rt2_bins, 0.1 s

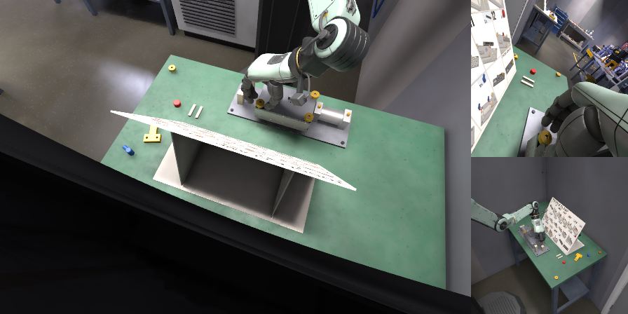R 587 65 901, -1 -3 -100, -29 -96 3, 30, tips 19 31 149, 31 81 150, 9 81 150, -14 48 79. Base. Camera 978 136 1405, -37 -14 -92, -33 94 -1

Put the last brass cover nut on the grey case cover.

0 128 126 133 128 128 131 187 128 128 128 128 128 128 128 128 128 128 128 128 128 128 128
